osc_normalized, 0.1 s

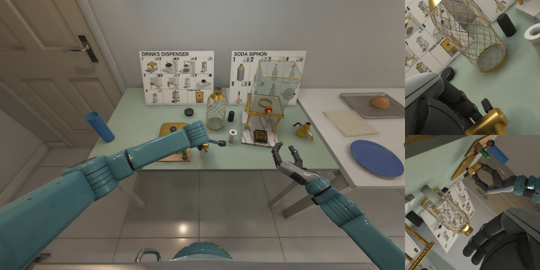R 455 -300 921, 98 -18 0, 18 98 2, 24, tips 15 27 124, 21 66 125, 4 66 125. L 536 10 835, 0 0 -100, -100 -6 0, 20, tips 14 -28 125, 21 -62 126, 4 -63 125. Base. Head 0 50. Camera 141 0 1370, 64 0 -77, 0 -100 0

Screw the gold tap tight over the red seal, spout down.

[-0.006, 0.073, 0.024, 0.083, 0.013, 0.056, 0.42, 0.000, -0.006, 0.000, 0.000, 0.006, 0.000, 0.000, 0.012, 0.000, 0.003, -0.016, 0.044, -0.042, -0.042, -0.083, 0.90, 0.000, 0.000, 0.000, 0.000, 0.000, 0.000, 0.000, 0.000, 0.000, 0.000, 0.000, 0.000, 0.000, 0.000]
